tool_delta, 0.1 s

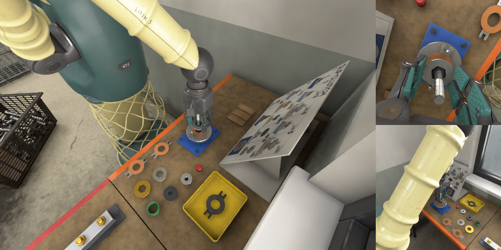R 5 487 394, 0 100 0, -82 0 57, 50. Base. Camera 588, -6 79 61, 100 7 0

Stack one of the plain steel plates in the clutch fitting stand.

R499500502500500500494
